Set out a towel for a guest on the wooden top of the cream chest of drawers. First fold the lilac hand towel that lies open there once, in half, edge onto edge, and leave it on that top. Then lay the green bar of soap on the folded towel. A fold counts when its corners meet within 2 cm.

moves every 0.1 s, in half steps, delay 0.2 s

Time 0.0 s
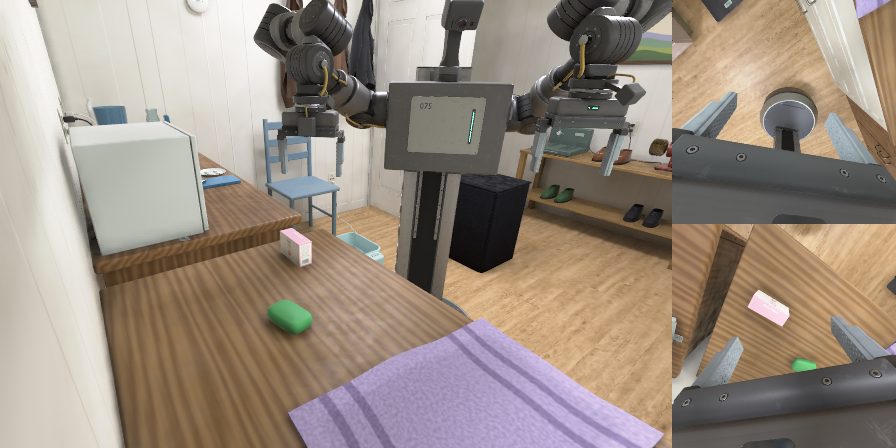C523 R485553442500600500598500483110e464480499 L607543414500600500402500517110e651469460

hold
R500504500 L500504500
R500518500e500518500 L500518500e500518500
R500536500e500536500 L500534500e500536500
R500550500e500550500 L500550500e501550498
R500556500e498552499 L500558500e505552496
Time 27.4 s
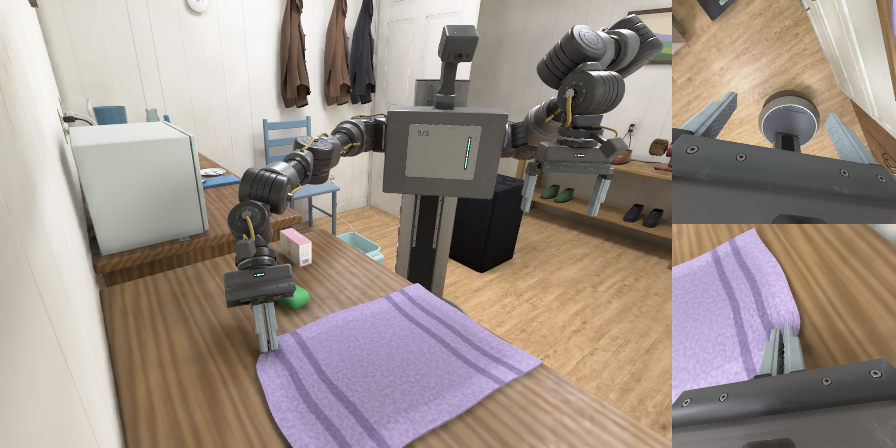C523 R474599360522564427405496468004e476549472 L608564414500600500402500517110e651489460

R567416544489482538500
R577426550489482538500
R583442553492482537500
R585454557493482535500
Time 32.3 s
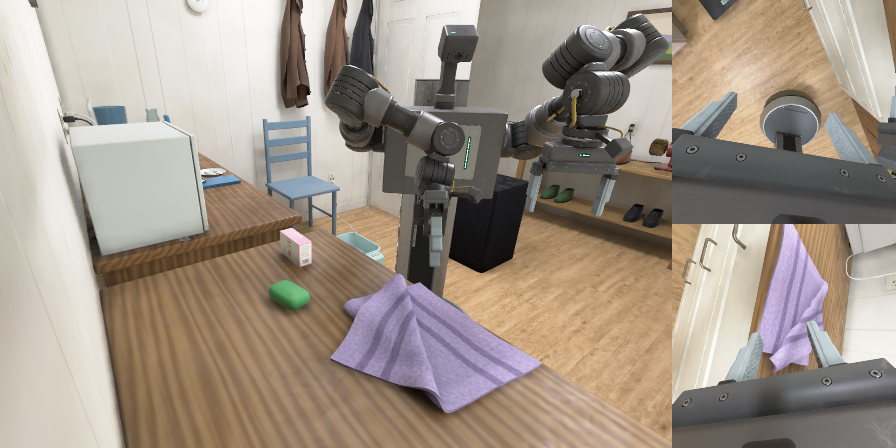C523 R547585405485558420470421447058e505513470 L613563415500600500402500517110e658488461

R413486403496558444500 L556500515
R411494399494558448500 L558500516e551494520
R413500400494556450500 L555500516
R411510399492558451500 L549500515
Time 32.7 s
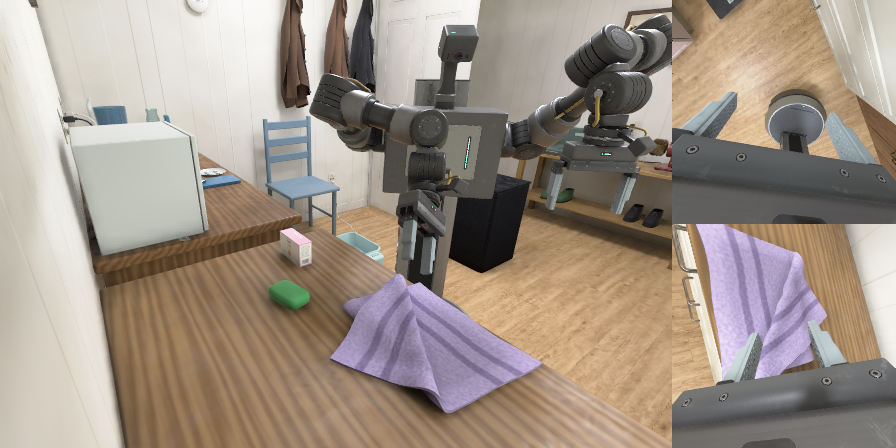C523 R531581388479564426426441470058e496520469 L625563418500600500402500517110e670488464

R414514401491558453500 L538500511
R426522413490556457500 L519500504
R440522428489550463500
R458518452490538473500
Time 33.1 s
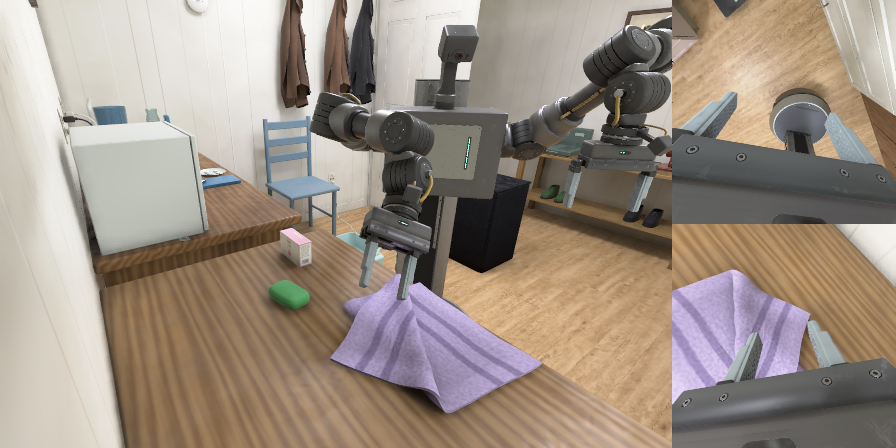C523 R513584368473569433405469507058e502530465 L634564421500600500402500517110e677488467

R475512471492528482500
R489504480494520487500
R495496474491516488500e574526492
R492504479493516489500e573528494
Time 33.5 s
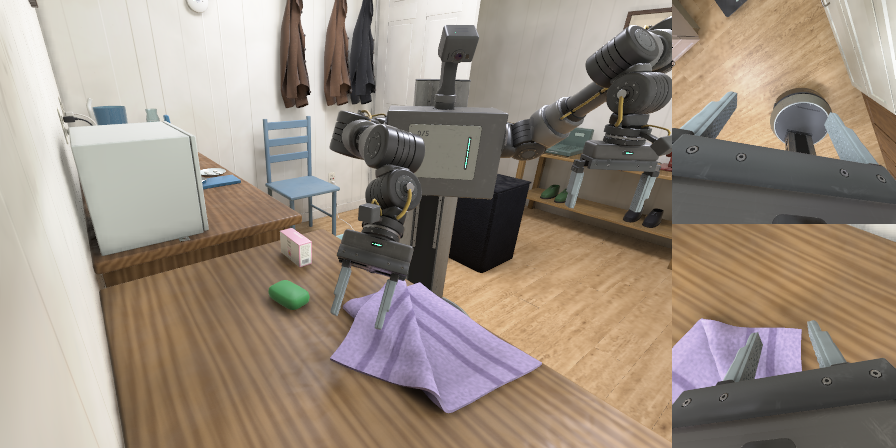C523 R505587359469571437406488532058e514537462 L634564420500600500402500517110e676488467

R489516491496516491500e539520497
R485526498501518491500e497514501
R488512493498516492500e470514499
R489508498500512493500e475512499
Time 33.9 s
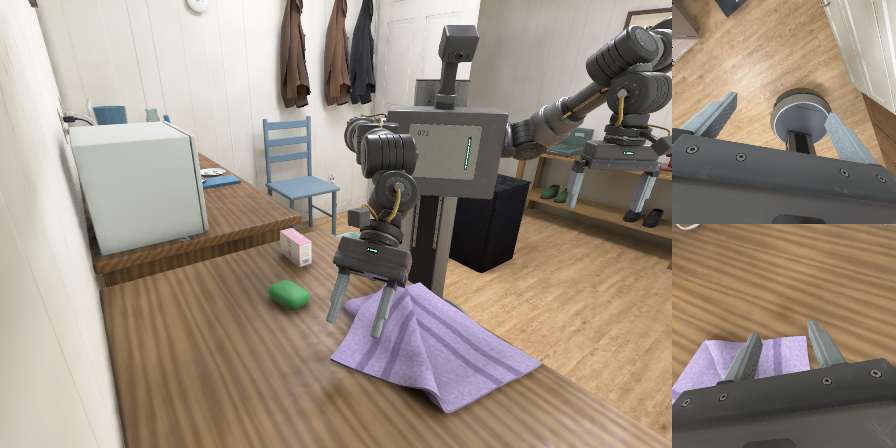C523 R504589356467571438410496543058e522540462 L634564420500600500402500517110e676488467

hold
hold
hold
R501500498498500499480
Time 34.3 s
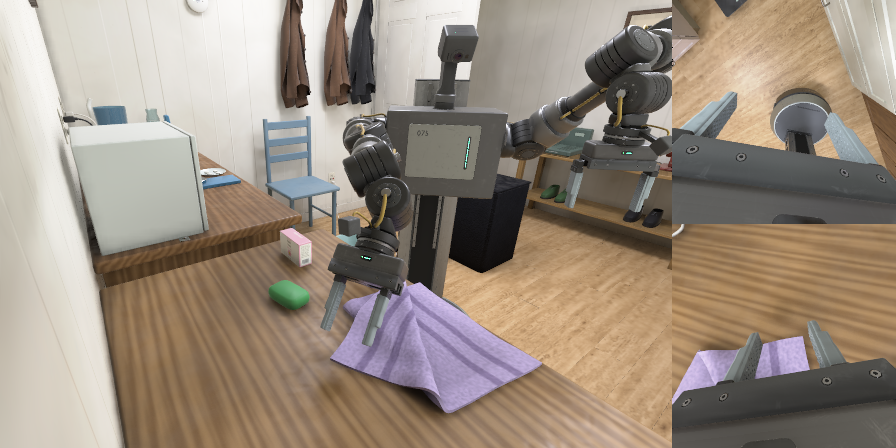C523 R502590356466572439413500549058e519542462 L634564420500600500402500517110e676488467

R501516498496498502500e473522498
R504534498494498503500e451544501
R504548500494498503500
R503544499495500501500
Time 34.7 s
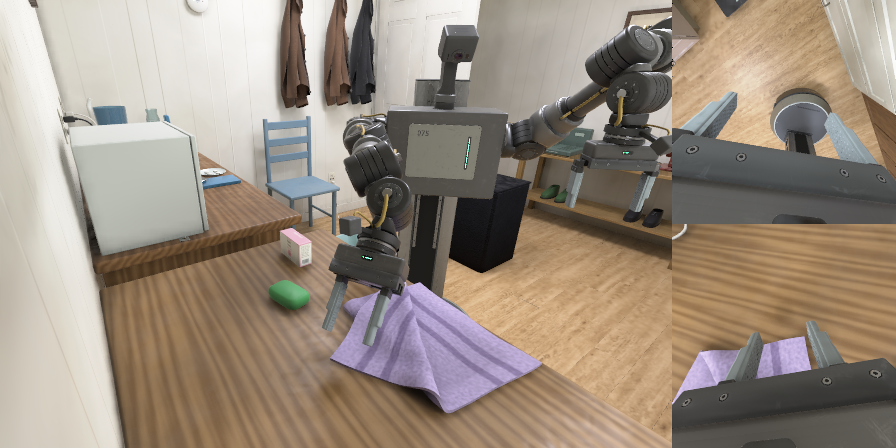C523 R502592355466570438412499548041e514546462 L634563421500600500402500517110e676488467

R503534499
R502524501
R502512501
hold
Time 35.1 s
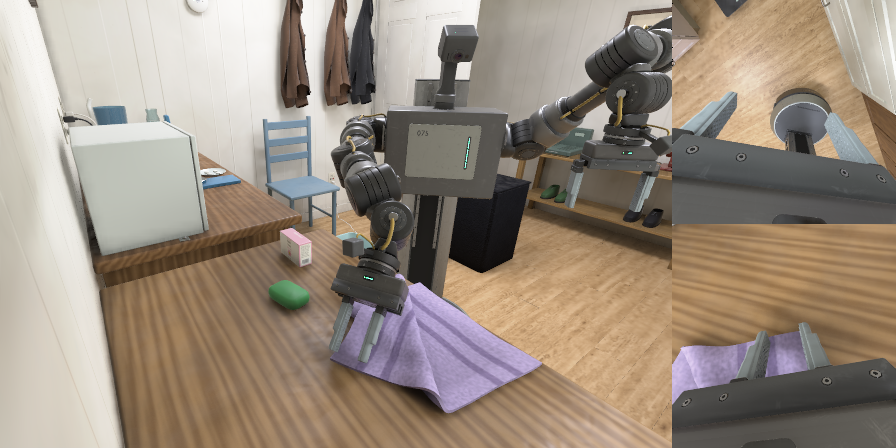C523 R503600355465568436412500548038e511552462 L634564420500600500402500517110e676488467

hold
hold
R500504500502500501490
R500504500502498501490
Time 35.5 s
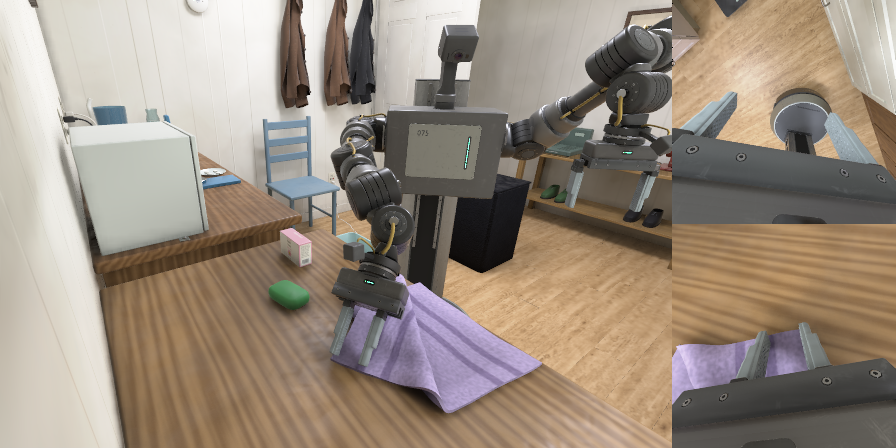C523 R503601355465568436412500548038e510553462 L634564421500600500402500517110e676488467

R500502500500498500490
hold
R497504501500500500490
R499504502502500501490
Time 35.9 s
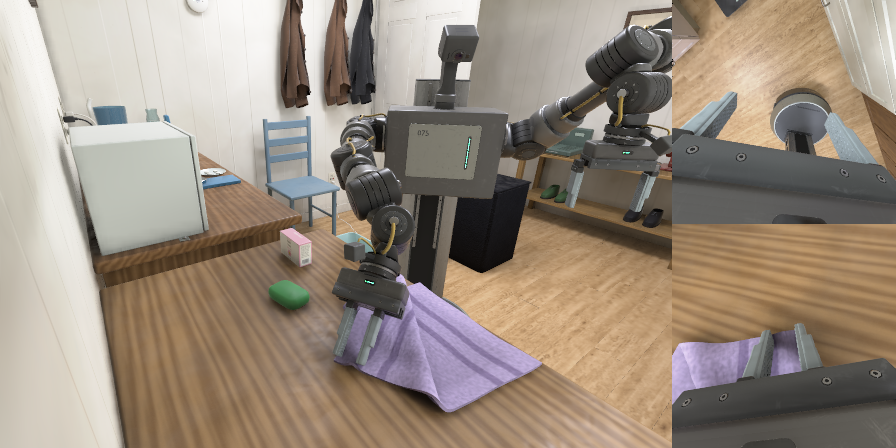C523 R503601355465568435412500547028e510553462 L634564421500600500402500517110e676488467

R499504502502500501491
R500504500503500499491
R498504499501500498495
R497504501500502500495
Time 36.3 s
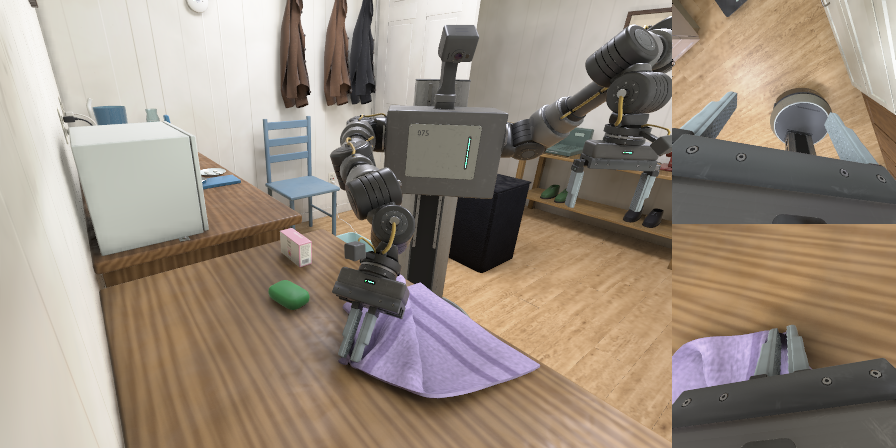C523 R503601355465568435412500547009e510553462 L634563421500600500402500517110e676488467

hold
hold
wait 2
R507488504507484509500
R521472508510468518500
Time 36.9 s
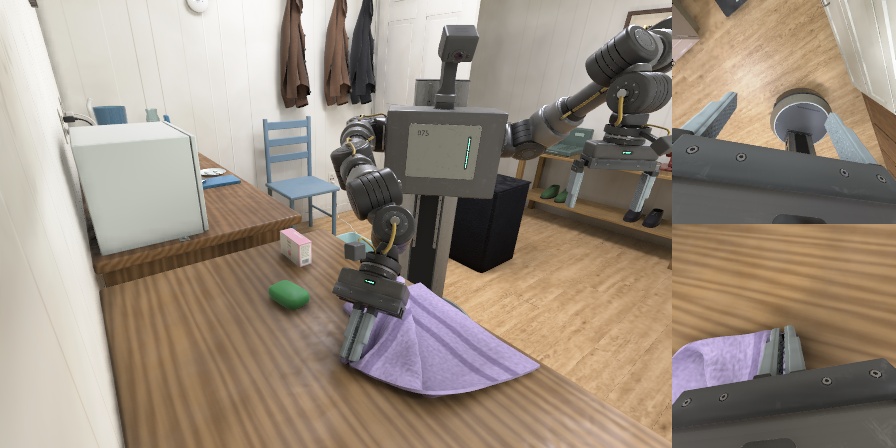C523 R503601355465568435412500548004e510553462 L634564421500600500402500517110e676488467

R537454508513456526500
R552446510512448530500
R564444510511446532500
R573450510510444534500
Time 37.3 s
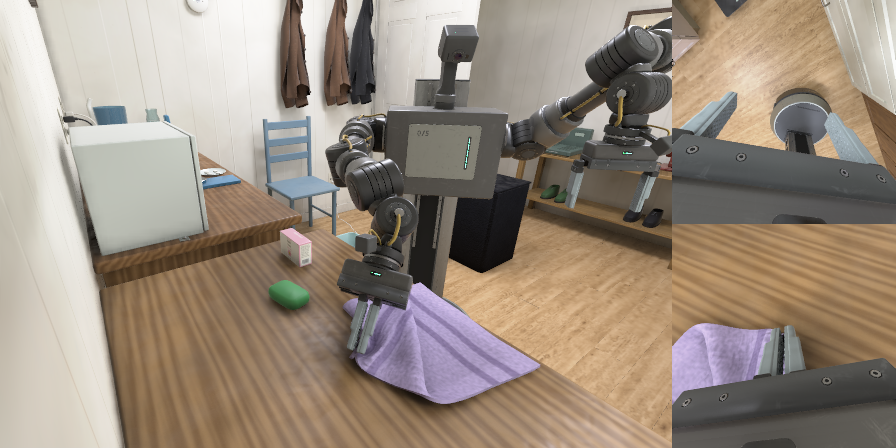C523 R508595356471568433405485527004e506548463 L634564420500600500402500517110e676488467

R582458506509444536500
R588464505507446536500
R594474502505446535500
R595482500502446536500
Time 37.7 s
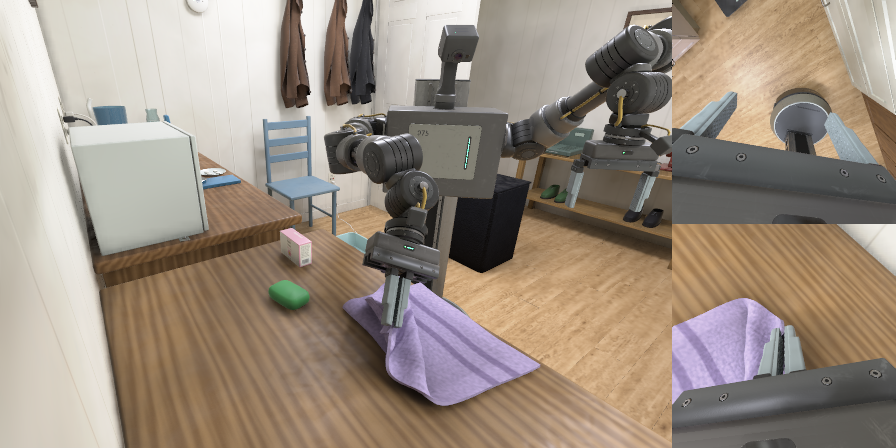C523 R523585358481567428408462488004e508542463 L634564421500600500402500517110e676488467

R594492497499446537500
R593502496498448538500
R590512493497448537500
R588520492496448539500
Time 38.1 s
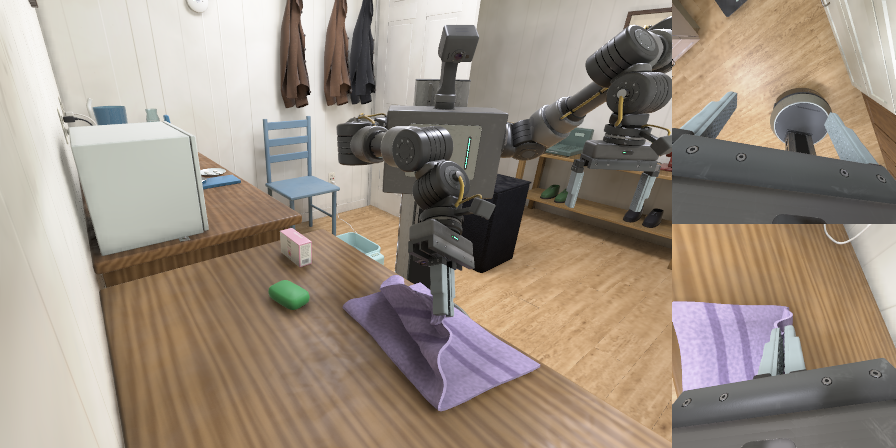C523 R542582357492564424431441457004e515539462 L634564421500600500402500517110e676488467

R578528490493450540500
R569536489490450541500
R557540489489454538500
R546540490489458535500
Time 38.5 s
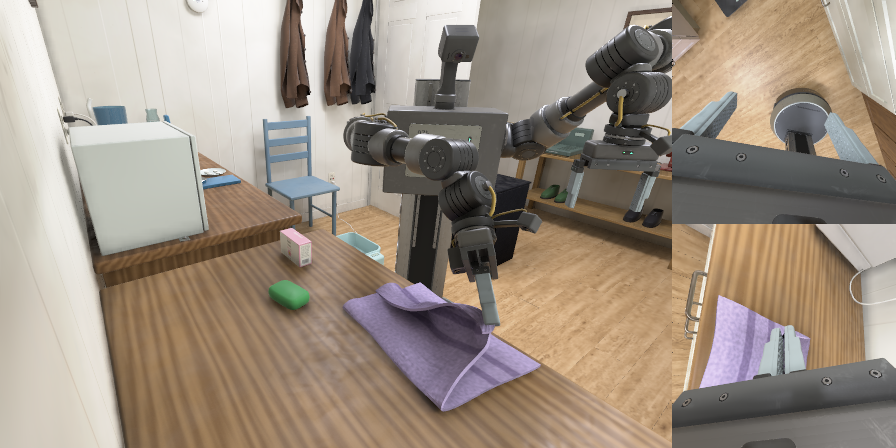C523 R559587355502561421469425442004e523541462 L634564420500600500402500517110e676488467

R533534491490466529500
R518526492491474523500
R509514496495486513500
R503506499497494505500
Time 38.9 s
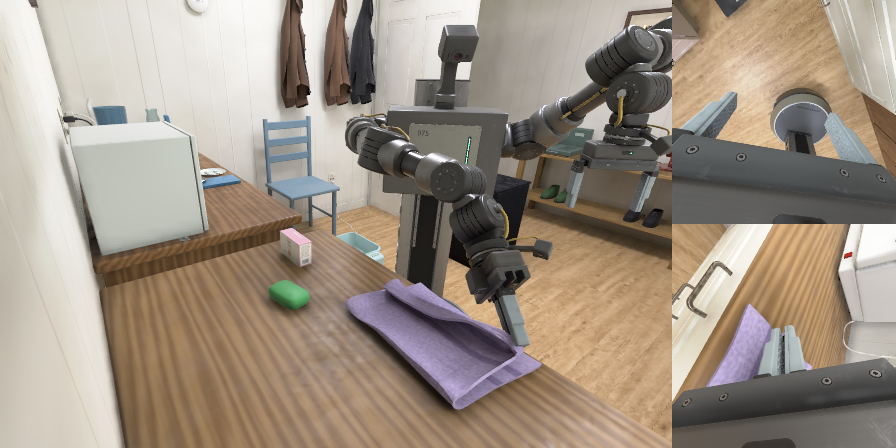C523 R567594353510557418502418443004e527545462 L634564420500600500402500517110e676488467

hold
hold
hold
hold
